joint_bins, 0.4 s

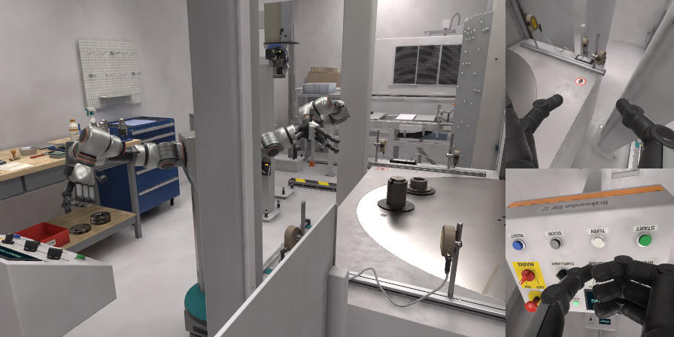R joints 131 76 -115 105 74 -103 -16, 531 -644 176, 19 -43 -88, 80 59 -12, 0, tips 0 0 145, 23 11 108, 0 11 109, -23 11 108. L joints 146 63 -119 117 -88 43 -57, 561 212 292, 78 -42 -45, -47 -88 0, 68, tips 0 44 145, 23 -101 130, 0 -42 147, -23 -102 129. Torso joints 587. Base. Camera 1792 -506 608, -90 35 -27, 37 93 -2

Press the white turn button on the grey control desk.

135 125 138 131 136 112 130 0 128 128 128 128 128 128 128 128 128 128 128 128 128 128 128 128 128 128 128 140 128 128 128 128 128 128 128 128 128 128 128 128 128 128 128 128
